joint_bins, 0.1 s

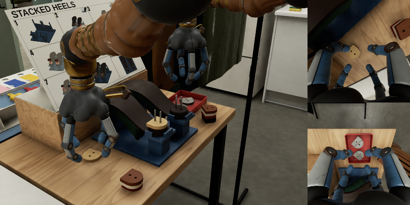R joints 11 0 19 87 0 -87 -160, 478 -466 124, 0 0 -100, -64 77 0, 59, tips 0 -39 179, 40 0 178, 0 40 179, -39 0 178. L joints -31 17 2 55 -1 -72 30, 564 -27 51, 0 0 -100, -100 -2 0, 80, tips 0 50 179, 50 0 179, 0 -50 179, -50 0 179. Torso joints 802. Camera 59 504 529, 45 -78 -44, -87 -49 -1

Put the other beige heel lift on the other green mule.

128 128 128 128 128 128 128 77 128 128 128 128 128 128 128 128 128 128 128 128 127 131 128 120 128 132 128 105 128 128 128 128 128 128 128 128 128 128 128 128 128
